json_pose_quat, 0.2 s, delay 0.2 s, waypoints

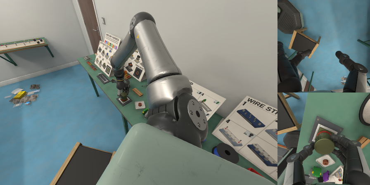R 480 -548 66, -6 2 -100, 8 -100 -2, 48, tips 0 -32 145, 23 26 146, 0 34 147, -23 26 146. L 579 441 234, -1 -3 -100, 73 68 -3, 66, tips 0 42 141, 23 -102 129, 0 -42 143, -23 -102 129. Base. Head -63 43. Camera 93 -74 660, 33 -65 -69, -89 -46 0
{"right": {"position": [0.480, -0.548, 0.066], "rotation": [0.011, -0.999, -0.041, 0.031], "gripper": 0.048, "thumb": [0.000, -0.032, 0.145], "index": [0.023, 0.026, 0.146], "middle": [0.000, 0.034, 0.147], "ring": [-0.023, 0.026, 0.146]}, "left": {"position": [0.579, 0.441, 0.234], "rotation": [0.002, 0.398, 0.917, -0.017], "gripper": 0.066, "thumb": [0.000, 0.042, 0.141], "index": [0.023, -0.102, 0.129], "middle": [0.000, -0.042, 0.143], "ring": [-0.023, -0.102, 0.129]}, "base": [0.000, 0.000, 0.000], "head": [-1.094, 0.756]}

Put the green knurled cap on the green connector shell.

{"right": {"position": [0.480, -0.548, 0.062], "rotation": [-0.008, -0.999, -0.041, 0.032], "gripper": 0.033, "thumb": [0.000, -0.023, 0.144], "index": [0.023, 0.024, 0.146], "middle": [0.000, 0.021, 0.144], "ring": [-0.023, 0.024, 0.146]}, "left": {"rotation": [-0.003, 0.398, 0.917, -0.016], "index": [0.023, -0.102, 0.130], "middle": [0.000, -0.041, 0.143]}}
